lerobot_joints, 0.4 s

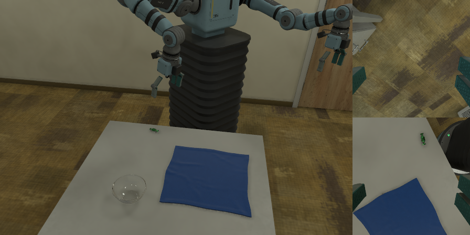R joints -25 110 110 102 -71 6, 266 -446 284, -20 -4 -98, -25 97 1, 120. L joints 70 0 45 0 -115 0, 553 212 318, 0 0 -100, 0 100 0, 120. Torso joints 427. Camera 1122 -1004 834, -68 48 -55, 58 81 0
{"right_j1.pos": -24.9, "right_j2.pos": 110.2, "right_j3.pos": 109.9, "right_j4.pos": 102.1, "right_j5.pos": -71.5, "right_j6.pos": 6.2, "right_grip.pos": 100, "left_j1.pos": 70.2, "left_j2.pos": 0.1, "left_j3.pos": 44.7, "left_j4.pos": 0.1, "left_j5.pos": -115.1, "left_j6.pos": -0.1, "left_grip.pos": 100, "t1.pos": 427.3}

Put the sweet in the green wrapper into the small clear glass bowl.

{"right_j1.pos": -28.5, "right_j2.pos": 83.6, "right_j3.pos": 116.6, "right_j4.pos": 70.8, "right_j5.pos": -85.2, "right_j6.pos": 3.2, "right_grip.pos": 100, "left_j1.pos": 70.2, "left_j2.pos": 0.1, "left_j3.pos": 44.9, "left_j4.pos": 0.0, "left_j5.pos": -115.2, "left_j6.pos": -0.1, "left_grip.pos": 100, "t1.pos": 426.9}
